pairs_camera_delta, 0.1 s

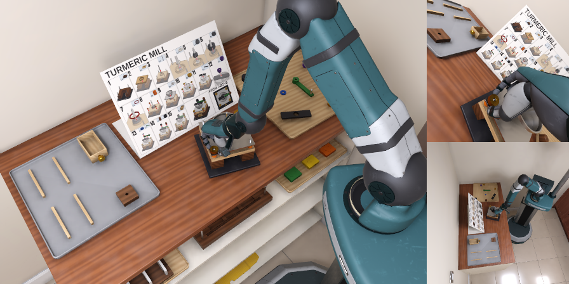R 3 19 1165, 1 62 79, -72 -54 44, 15, tips 12 25 124, 19 67 125, 6 44 70. Base. Camera 1029, -1 -62 -78

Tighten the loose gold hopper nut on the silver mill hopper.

position x=+0 y=+0 z=+0 rotation rx=-0.1 ry=-0.1 rz=+0.0 grip=-10 thumb thumb_x=-13 thumb_y=+8 thumb_z=+0 index index_x=+12 index_y=-7 index_z=+0 middle middle_x=+0 middle_y=+0 middle_z=+0 | base forward=+0 left=+0 turn_left=+0.0
